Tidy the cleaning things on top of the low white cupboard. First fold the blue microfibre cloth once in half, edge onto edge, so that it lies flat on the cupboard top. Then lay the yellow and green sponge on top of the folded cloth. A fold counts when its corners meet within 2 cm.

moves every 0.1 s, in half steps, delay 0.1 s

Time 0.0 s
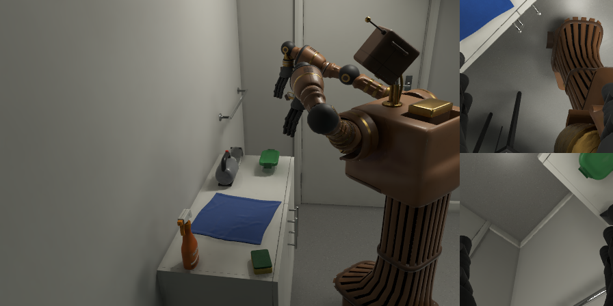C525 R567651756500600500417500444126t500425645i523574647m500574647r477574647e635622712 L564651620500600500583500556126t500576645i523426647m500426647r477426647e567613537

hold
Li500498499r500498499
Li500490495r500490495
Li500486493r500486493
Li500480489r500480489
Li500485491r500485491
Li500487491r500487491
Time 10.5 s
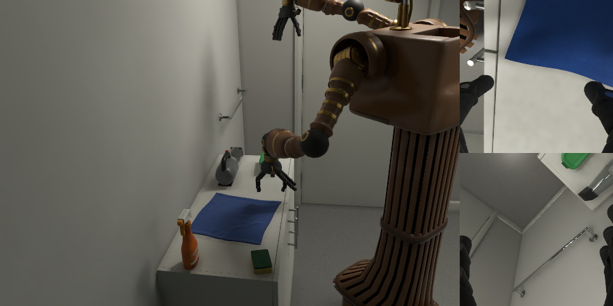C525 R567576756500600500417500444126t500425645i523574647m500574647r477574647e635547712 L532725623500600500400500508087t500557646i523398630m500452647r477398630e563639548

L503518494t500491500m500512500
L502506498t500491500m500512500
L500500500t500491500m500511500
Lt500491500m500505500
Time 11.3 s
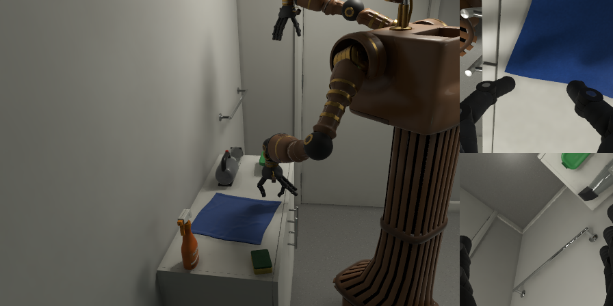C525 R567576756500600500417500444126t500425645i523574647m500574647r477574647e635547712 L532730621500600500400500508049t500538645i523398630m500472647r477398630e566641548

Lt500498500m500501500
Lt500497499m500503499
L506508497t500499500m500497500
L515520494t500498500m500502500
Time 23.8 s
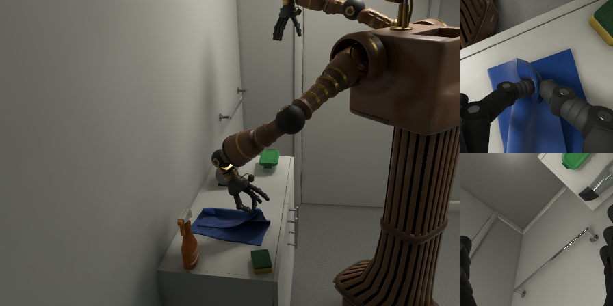C525 R568576756500600500417500445126t500425645i523574647m500574647r477574647e636546712 L507713566547584472438508422002t500511643i523422645m500492643r477422645e543616550

hold
hold
L500500498
hold
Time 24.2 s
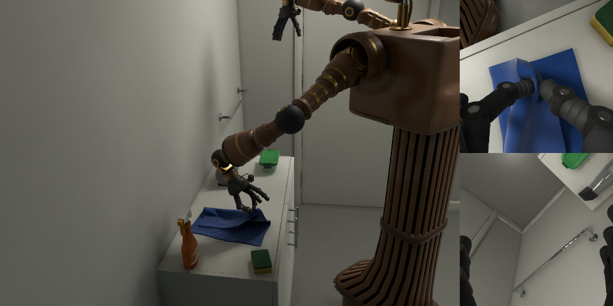C525 R567576756500600500417500444126t500425645i523574647m500574647r477574647e636547712 L507713566547584472439508421002t500511643i523422645m500492644r477422645e543616550

hold
hold
L500520488505490505500
L499540476513478510500
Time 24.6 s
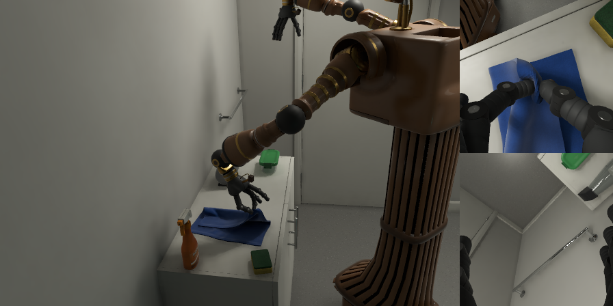C525 R567576755500600500417500444126t500425645i523574647m500574647r477574647e635548713 L507714566547584473440508421002t500511643i523422645m500492644r477422645e543616550

L502550468515474510500
L504550468513472510500
L506550470513472508500
L506546470513474508500
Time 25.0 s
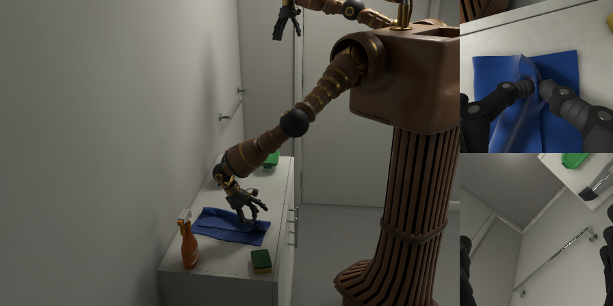C525 R567576755500600500417500444126t500425645i523574647m500574647r477574647e636546712 L507725560545589491456513411002t500511643i523422645m500492644r477422645e546619548

L507542477509480505500
L506534483506488503500
L503518490
hold
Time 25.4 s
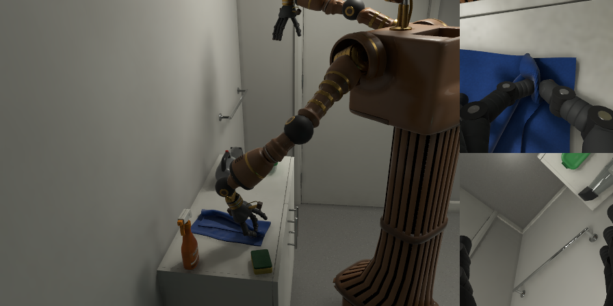C525 R567576756500600500417500444126t500425645i523574647m500574647r477574647e636546712 L509733555543590503468518407002t500511643i523422645m500492644r477422645e550625549

hold
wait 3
L501498496
hold
hold
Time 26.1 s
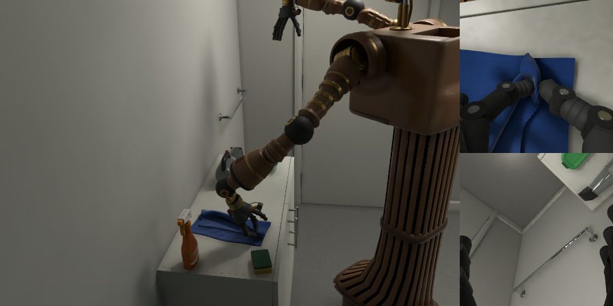C525 R567576756500600500417500444126t500425645i523574647m500574647r477574647e636546712 L509733555542590503467518407002t500511643i523422645m500492644r477422645e550626549

hold
hold
L502500500
L502500496m500526485
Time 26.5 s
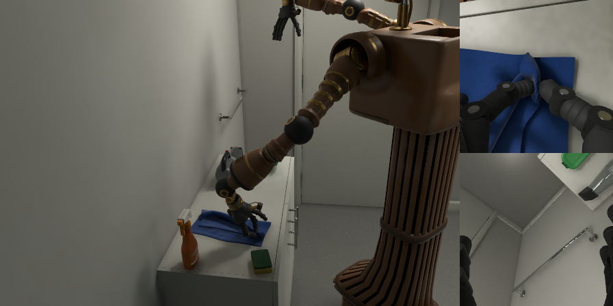C525 R567576756500600500417500444126t500425645i523574647m500574647r477574647e636546712 L508733555542591503467518407002t500511643i523422645m500492644r477422645e550626549

L502500498t500489495i500494497m500518491r500494497
L500500502t500501500i500486492m500502499r500486492
Lt500509502i500482490m500490502r500482490
L498498504t500511502i500484489m500488503r500484489
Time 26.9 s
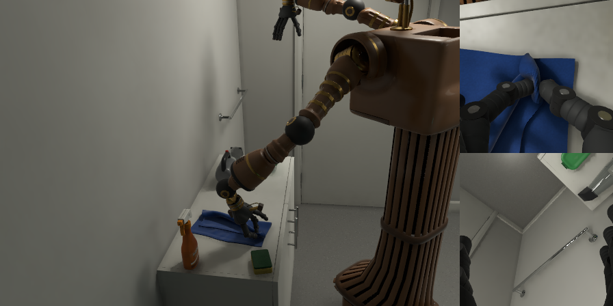C525 R567576755500600500417500444126t500425645i523574647m500574647r477574647e636547712 L509733554542591503467518407003t500512643i523417643m500491644r477417643e550626548

Lt500511502i500487490m500488503r500487490
Lt500506501m500494501
Lt500502500m500499500
R501498496 Lt500504500m500497500
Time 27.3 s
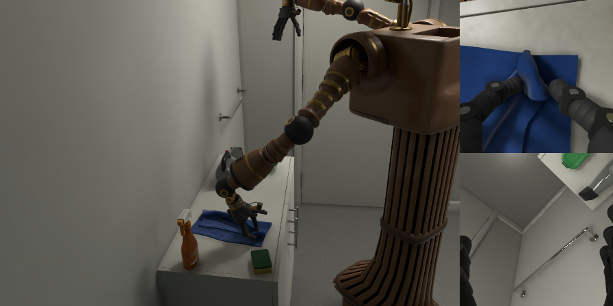C525 R567576756500600500417500444126t500425645i523574647m500574647r477574647e636547712 L508733555542590502467518407025t500522645i523399630m500479647r477399630e550626549

L502498496t500506500m500494500
L502494498
L500490500
L500484502t500499500m500500499
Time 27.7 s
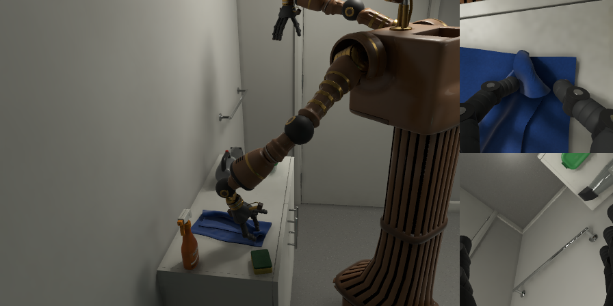C525 R567576756500600500417500444126t500425645i523574647m500574647r477574647e635547712 L509733554542590503467518407034t500527645i523398629m500475647r477398629e550625548

L493466505496502499500t500499500m500501500
L480448512492504501500
L457446523491506509500
L437454534494508519500
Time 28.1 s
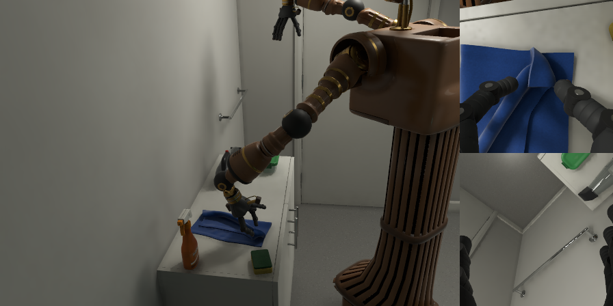C525 R567576755500600500417500444126t500425645i523574647m500574647r477574647e635547712 L506726556542591499465515407035t500527645i523398629m500474647r477398629e547617546

L424468543497508526500
L420482544498508528500
L418494544502508529500
L418502544504510531500
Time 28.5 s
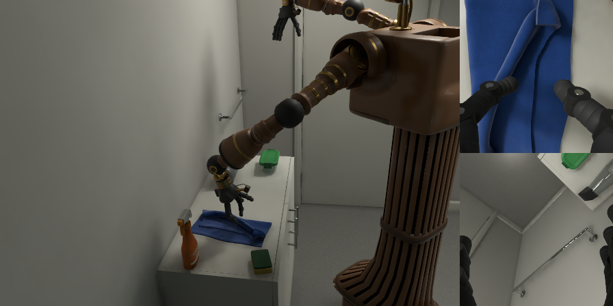C525 R567576756500600500417500444126t500425645i523574647m500574647r477574647e635547712 L491719564525596494458505409034t500527645i523398629m500475647r477398629e541610548

L420508542506510531500
L422512541510508532500
L425518537512508532500
L427522535512508532500
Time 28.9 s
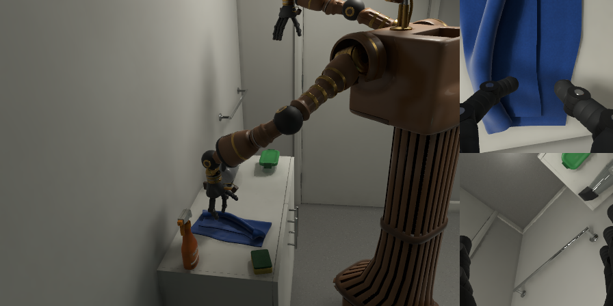C525 R567576755500600500417500444126t500425645i523574647m500574647r477574647e636547712 L472720574503600498452500412034t500527645i523398629m500475647r477398629e541619553

L433522532511504522500
L446520525511502511500
Re502494496 L472512515507500505500
L491504505
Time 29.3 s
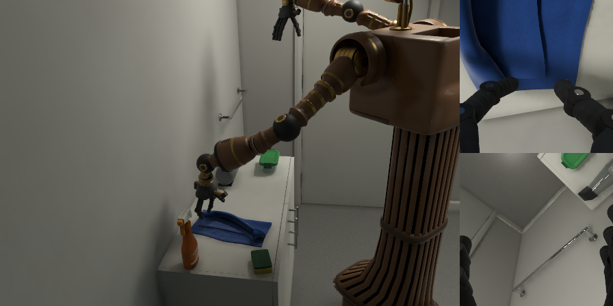C525 R567576756500600500417500444126t500425645i523574647m500574647r477574647e635549713 L458724581488599507449500414034t500527645i523398629m500475647r477398629e541629564

R506498499 L500500500
R504498499 L502500500500502502500
hold
hold
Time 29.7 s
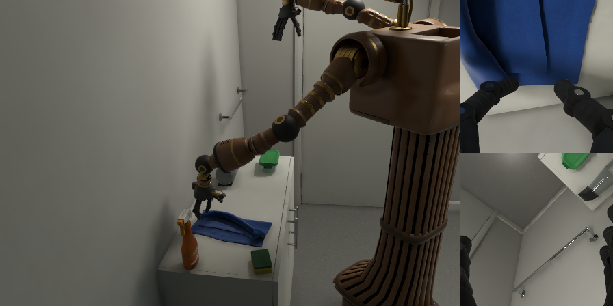C525 R567576756500600500417500444126t500425645i523574647m500574647r477574647e636546712 L457725582487599508449500414034t500527645i523398629m500475647r477398629e541630565

L497518492500512500500t500503500m500497500
L498538486502526498500
L503544492502524500500
L504538501498516502500
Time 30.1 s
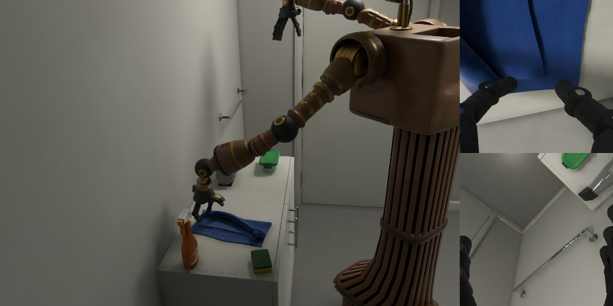C525 R567576756500600500417500444126t500425645i523574647m500574647r477574647e636546712 L456729580488599510441501420038t500528645i523397629m500473647r477398629e540632571

L509526509498508502500
L512516514
L511512507
L507510505
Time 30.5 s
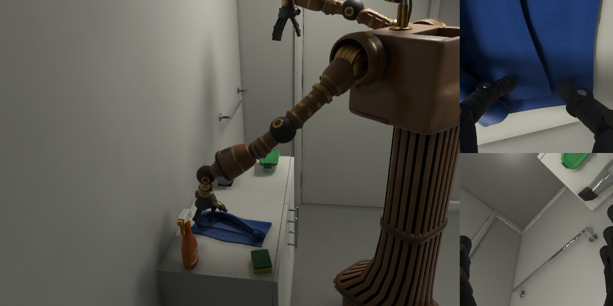C525 R567577755500600500417500444126t500425645i523574647m500574647r477574647e635546712 L458735581488599510435500424040t500530645i523397629m500472647r477398629e540636575

L503506506
L499504506
hold
hold
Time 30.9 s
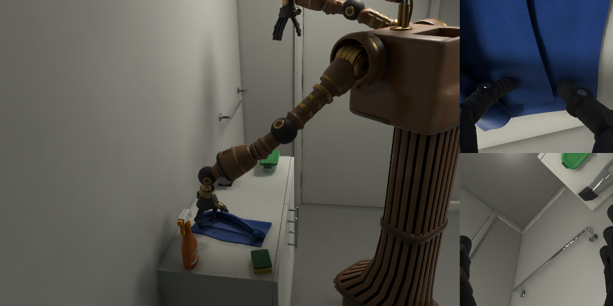C525 R567576756500600500417500444126t500425645i523574647m500574647r477574647e636546712 L459737583488599510435500424039t500530645i523397629m500473646r477398629e540636576

hold
R499498496 L504502499t500499500m500501500
L506502503t500490498i500503502m500514497r500503502
L505502505t500481494i500506505m500526491r500506505
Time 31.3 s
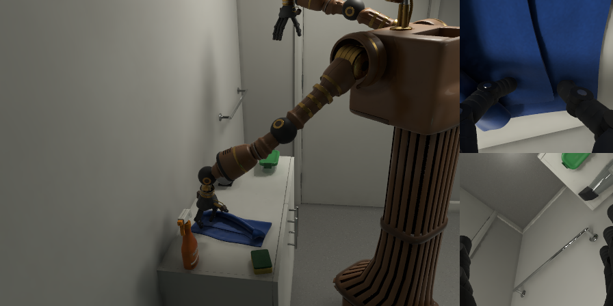C525 R567576756500600500417500444126t500425645i523574647m500574647r477574647e635547712 L459737583488599510435500424038t500530645i523397629m500474646r477398629e540636576

L505500507t500475491i500506505m500533486r500506505
L507500507t500479492i500506505m500526488r500506505
L505498505t500483494i500506505m500517492r500506505
L503498504i500507505r500507505
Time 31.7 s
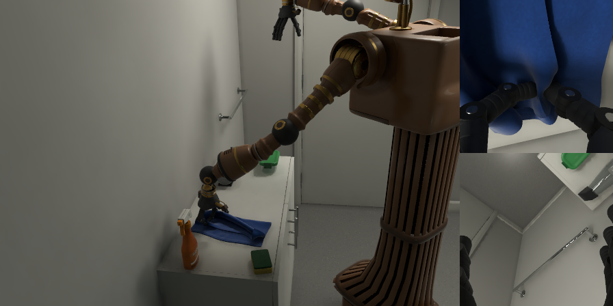C525 R567576756500600500417500444126t500425645i523574647m500574647r477574647e635547712 L460737584488599510435500424003t500515641i523403634m500495639r477403634e542637574

L504498502t500483494i500507504m500518492r500507504
Lt500483493i500507504m500520491r500507504
L500496500i500507504m500521490r500507504
L496484498t500482492i500507504m500521489r500507504
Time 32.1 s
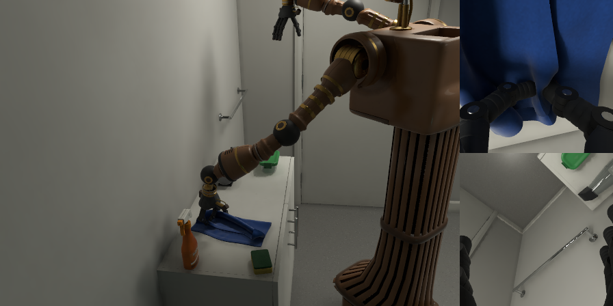C525 R567576755500600500417500444126t500425645i523574647m500574647r477574647e635547712 L461737585488599510435500424002t500514643i523412640m500494641r477412640e542637573

L495470493t500481491i500507504m500522488r500507504
L488466484i500506503r500506503
L482472480t500480491
L488484486i500503501
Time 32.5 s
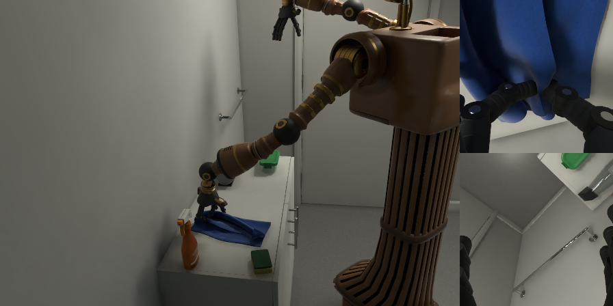C525 R567576755500600500417500444126t500425645i523574647m500574647r477574647e635547712 L459732583488599510435500424002t500514643i523419644m500494642r477420644e542634569

hold
Lm500523487r500501500
L500498500t500480490
Lm500524487
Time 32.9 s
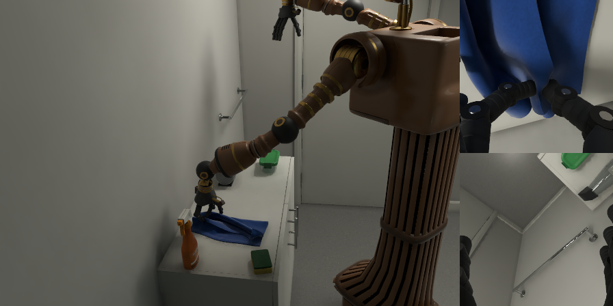C525 R567576756500600500417500444126t500425645i523574647m500574647r477574647e635547712 L458730582488599510435500424002t500513644i523423645m500494642r477422645e541633569

L505504505
L514516516
L517526522
L516526516
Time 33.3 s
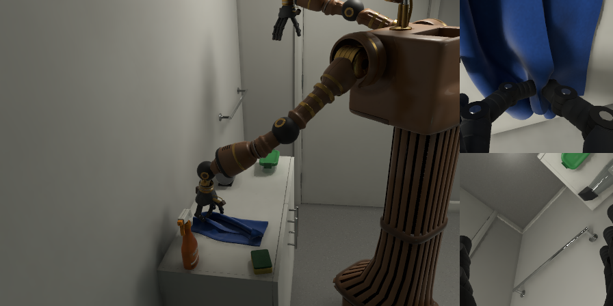C525 R567576756500600500417500444126t500425645i523574647m500574647r477574647e635547712 L459732583488599510435500424002t500514644i523423645m500494642r477423645e541634569

R502498498 L511520507
R500500498 L506516501
L502510498t500481491i500498499m500522488r500498499
L500508498t500489495i500489495m500511495r500490495
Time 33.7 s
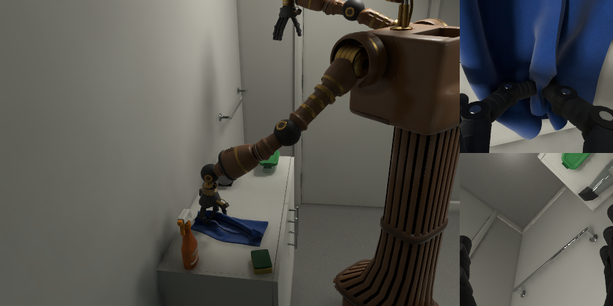C525 R568576755500600500417500444126t500425645i523574647m500574647r477574647e636547712 L461736586488599510435500424002t500514644i523423645m500494642r477423645e542637572

Re500506502 L499506496t500504500i500479488m500492503r500485492
L497506494t500510501m500484504r500481488
L495504493t500511501i500486489m500484504r500484489
L495504495t500517501i500494495m500478503
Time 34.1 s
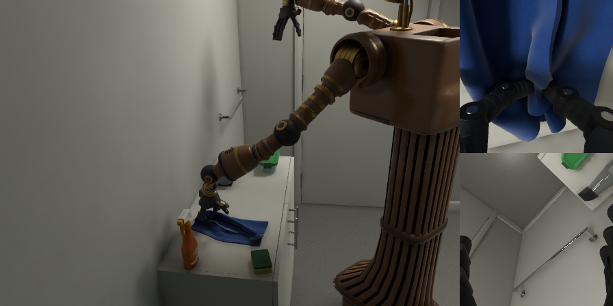C525 R567576755500600500417500444126t500425645i523574647m500574647r477574647e635547712 L461737585488599510435500424009t500516644i523405636m500489644r477409638e542637572

L495504495t500508501i500496496m500482503r500494495
R500498502 L495502493t500509500i500496496m500480501r500498498
L497502494m500483501
Re500498500 L497502496i500498498
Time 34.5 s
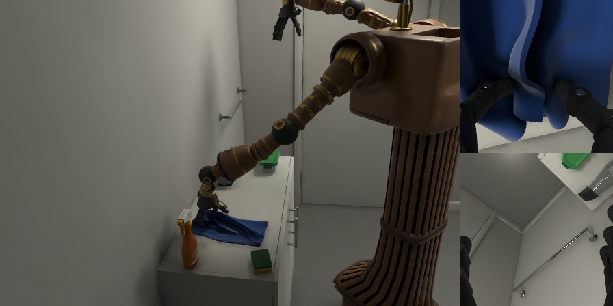C525 R567576756500600500417500444126t500425645i523574647m500574647r477574647e635547712 L459737583488599510435500424040t500529645i523401632m500471646r477398630e541637575

L499500496
L498494498t500496500i500496497m500503500r500501501
L499488496t500488498i500498498m500519497r500505504
L497478494t500498500i500496496m500502500r500499500
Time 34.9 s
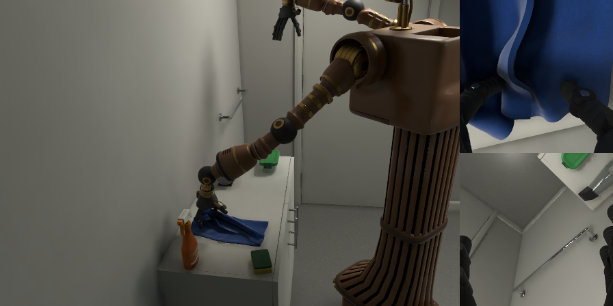C525 R567576756500600500417500444126t500425645i523574647m500574647r477574647e635547712 L459736583488599510435500424053t500532645i523402633m500461647r477397629e540636576

L497478496m500504500r500499499
L498486498m500500501
hold
hold
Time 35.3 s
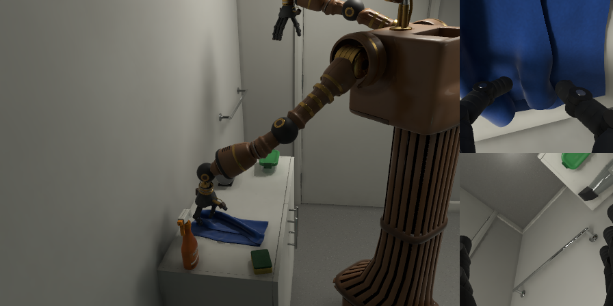C525 R567576756500600500417500444126t500425645i523574647m500574647r477574647e635547712 L458733582488599510435500424041t500529645i523398630m500470646r477398630e541634572

hold
L491502505504494502500t500501500m500499500
L483504508505488507500m500499500
L485510506507486509500
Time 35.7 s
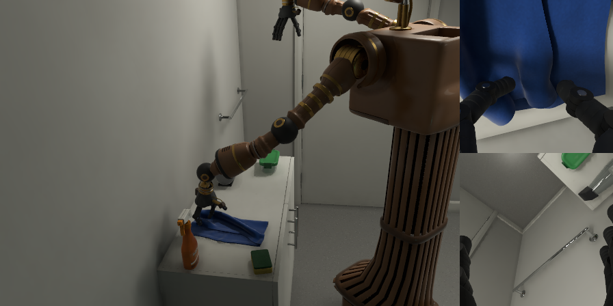C525 R567576756500600500417500444126t500425645i523574647m500574647r477574647e635547712 L457733582487599511436500423040t500529645i523398629m500472646r477398630e540635572

R502498498 L491514505507488509500
L495510505503492506500
R502500502
hold
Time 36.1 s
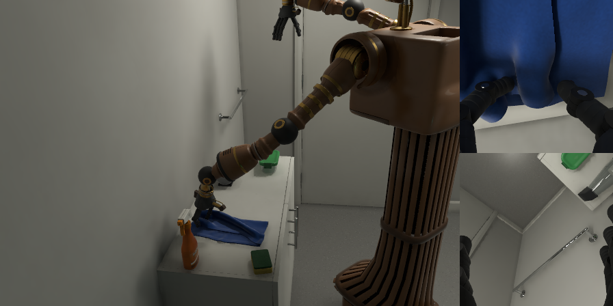C525 R567576755500600500417500444126t500425645i523574647m500574647r477574647e635547712 L455735583480597514443500418041t500530645i523398629m500471646r477398629e541636574

Lt500496500m500504500
hold
R501498496 Lt500496500m500504500
Lt500496500m500504500
